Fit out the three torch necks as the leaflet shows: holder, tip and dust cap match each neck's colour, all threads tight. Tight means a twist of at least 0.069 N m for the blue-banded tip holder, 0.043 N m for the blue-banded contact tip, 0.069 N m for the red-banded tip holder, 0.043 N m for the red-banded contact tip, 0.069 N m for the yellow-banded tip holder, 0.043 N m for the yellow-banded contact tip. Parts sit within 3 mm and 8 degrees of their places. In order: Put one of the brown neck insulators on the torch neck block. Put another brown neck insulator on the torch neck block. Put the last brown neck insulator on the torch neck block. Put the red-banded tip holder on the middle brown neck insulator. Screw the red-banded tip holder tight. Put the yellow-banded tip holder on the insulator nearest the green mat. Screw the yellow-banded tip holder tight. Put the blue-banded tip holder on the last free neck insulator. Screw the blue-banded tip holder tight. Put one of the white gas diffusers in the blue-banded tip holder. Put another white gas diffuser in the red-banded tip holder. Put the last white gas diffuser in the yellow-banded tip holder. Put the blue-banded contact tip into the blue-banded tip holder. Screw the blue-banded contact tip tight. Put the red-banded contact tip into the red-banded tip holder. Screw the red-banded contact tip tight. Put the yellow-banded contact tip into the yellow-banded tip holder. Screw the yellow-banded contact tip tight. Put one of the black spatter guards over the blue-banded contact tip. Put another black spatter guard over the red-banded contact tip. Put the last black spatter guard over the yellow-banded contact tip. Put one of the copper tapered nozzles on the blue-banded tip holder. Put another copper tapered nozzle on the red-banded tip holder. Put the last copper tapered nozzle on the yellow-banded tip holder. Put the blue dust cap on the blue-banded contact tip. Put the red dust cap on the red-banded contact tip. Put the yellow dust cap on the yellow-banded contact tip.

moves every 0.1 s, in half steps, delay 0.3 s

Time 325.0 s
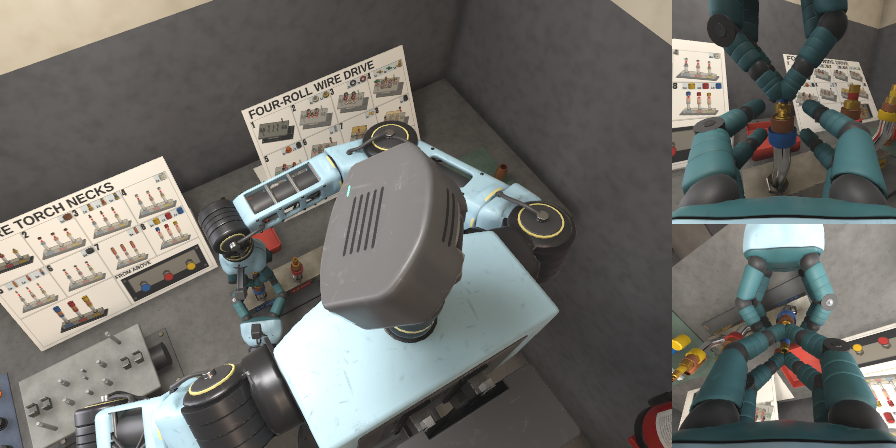C560 R456735354506600507401507492000t518496630i519506630m481504631r481495631e522676381 L456746355490478597599500511036t519526631i519473631m481473631r481526631e412707275

Lt500494500i500505500m500505500r500495500
Lt500494500i500505500m500505500r500495500
Lt500494500i500505500m500505500r500495500
Lt500494500i500505500m500505500r500495500
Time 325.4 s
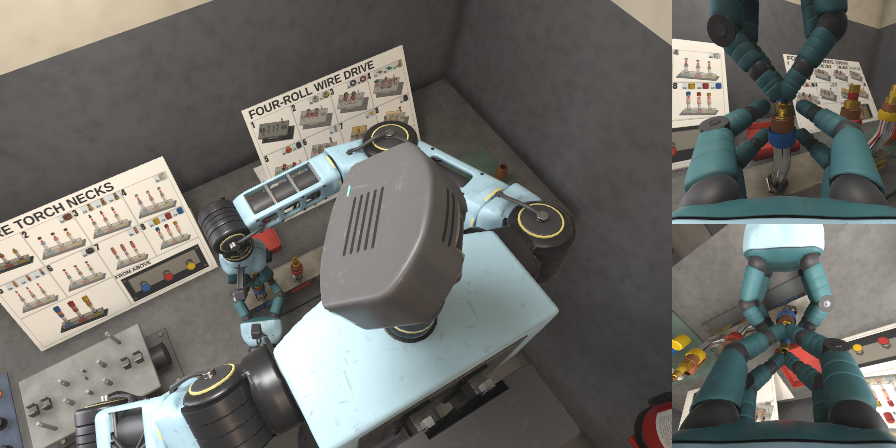C560 R456735354506600507401507492000t518496630i519506630m481504631r481495631e522676381 L456746355490478597599500511022t519518631i519480631m481480631r481520631e412707275

Lt500494500i500505500m500505500r500495500
Lt500500499i500500499m500505500r500495500
Li500500499m500505500r500495500
Lm500505500r500495500
